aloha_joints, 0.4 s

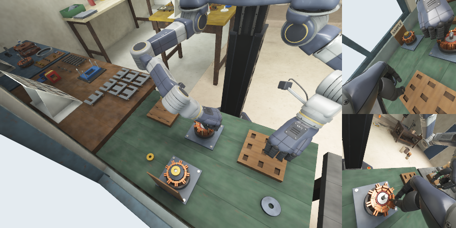R joints 14 84 -90 68 121 -80 -80, 444 31 899, 1 0 -100, -64 76 -1, 0, tips 15 37 125, 17 49 125, 6 45 64, -10 42 57, -22 41 53. L joints 73 64 -72 112 67 -78 5, 462 254 931, 0 0 -100, -91 43 0, 5, tips 15 -33 124, 16 -61 125, 7 -44 74, -10 -40 66, -22 -39 60. Torso joints 526. Base. Camera 780 165 1441, -46 -45 -77, -53 83 -17
[1.268, 1.117, -1.265, 1.954, 1.166, -1.356, 0.094, 0.05, 0.015, -0.033, 0.124, 0.016, -0.061, 0.125, 0.007, -0.044, 0.074, -0.010, -0.040, 0.066, -0.022, -0.039, 0.060, 0.243, 1.474, -1.572, 1.189, 2.106, -1.390, -1.395, 0.00, 0.015, 0.037, 0.125, 0.017, 0.049, 0.125, 0.006, 0.045, 0.064, -0.010, 0.042, 0.057, -0.022, 0.041, 0.053, 0.526, 0.000, 0.000, 0.000]

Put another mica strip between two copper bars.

[1.268, 1.117, -1.265, 1.954, 1.166, -1.356, 0.094, 0.05, 0.016, -0.033, 0.124, 0.016, -0.061, 0.125, 0.007, -0.044, 0.074, -0.010, -0.040, 0.066, -0.021, -0.039, 0.060, 0.244, 1.455, -1.578, 1.185, 2.093, -1.380, -1.406, 0.00, 0.017, 0.047, 0.122, 0.018, 0.043, 0.122, 0.006, 0.045, 0.064, -0.010, 0.042, 0.057, -0.021, 0.041, 0.052, 0.526, 0.000, 0.000, 0.000]
